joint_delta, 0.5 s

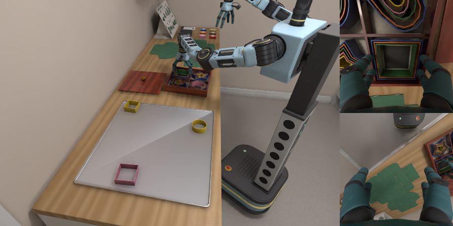R joints 96 30 -68 73 -92 115 134, 540 -181 1161, 0 0 -100, 0 100 0, 112, tips 19 -66 131, 19 66 131, -19 66 131, -19 -66 131. L joints 66 15 -56 52 -126 95 58, 607 158 910, 0 0 -100, 87 49 1, 95, tips 19 55 131, 19 -56 131, -19 -56 131, -19 55 132. Torso joints 729. Base. Camera -263 1132 1589, 56 -55 -63, -70 -71 0

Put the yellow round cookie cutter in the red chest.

L510520508541511534513490t500495500i500505500m500503500r500497500 B500500500
